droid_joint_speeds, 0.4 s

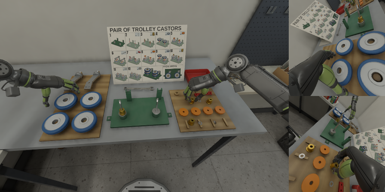R joints 61 53 -56 88 104 -78 -57, 484 -231 37, 0 2 -100, 9 100 2, 15, tips 15 30 124, 24 59 125, 7 61 126, -10 40 61, -21 40 55. L joints 53 75 -49 94 103 -66 -39, 470 372 62, 1 1 -100, -63 78 0, 96, tips 15 19 119, 21 -113 120, 4 -113 121, -13 -114 118, -28 -111 98. Torso joints 379. Base. Head 0 48. Camera 101 0 488, 67 0 -75, 0 -100 0

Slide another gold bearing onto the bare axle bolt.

[0.31, -0.25, -0.04, 0.45, -0.03, -0.11, 0.64, 1.00, 0.000, 0.010, -0.002, -0.003, -0.002, 0.001, -0.002, -0.002, 0.000, 0.000, 0.002, -0.008, -0.001, 0.005, -0.008, 0.00, 0.00, 0.00, 0.00, 0.00, 0.00, 0.00, 0.00, 0.000, 0.000, 0.000, 0.000, 0.000, 0.000, 0.000, 0.000, 0.000, 0.000, 0.000, 0.000, 0.000, 0.000, 0.000, 0.001, 0.000, 0.000, 0.000, 0.00, 0.00]
